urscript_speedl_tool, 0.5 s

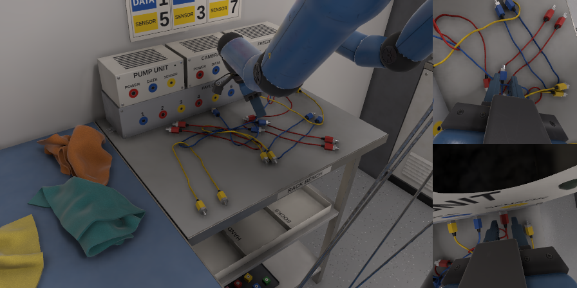R 241 558 1186, -24 91 35, 82 0 57, 29. L 142 566 954, 43 90 4, 10 0 -100, 23. Base. Camera 629, 1 59 81, 100 -2 0

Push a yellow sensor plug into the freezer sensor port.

speedl(in_tool([-0.060, 0.087, -0.019, 0.06, 0.01, -0.13]), a=5) # right
rq_move(168) # right
speedl(in_tool([0.000, 0.000, 0.000, 0.00, 0.00, 0.00]), a=5) # left
rq_move(192) # left
set_base([-0.001, 0.000, -0.001])
